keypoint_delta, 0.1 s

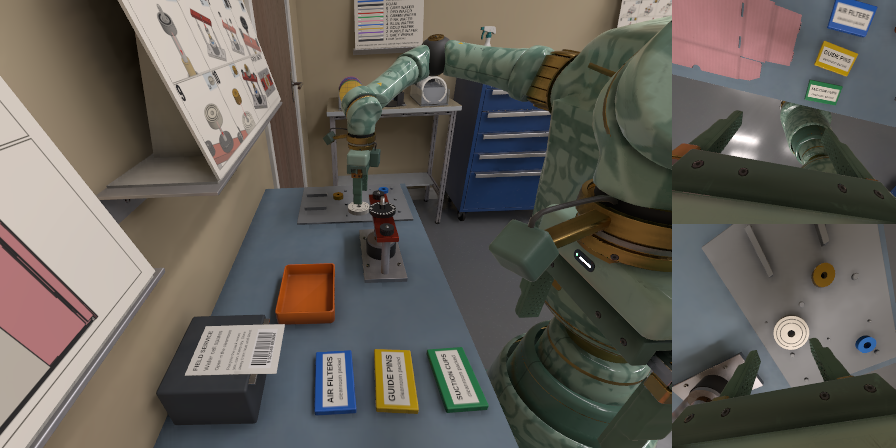R 47 368 741, -1 100 0, 25 0 97, 69. L 183 246 168, 0 100 0, -1 0 100, 110. Base. Camera 434, -2 53 85, 100 4 0

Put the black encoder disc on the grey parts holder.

R508461456471500515530500488 L500500500 B500500500
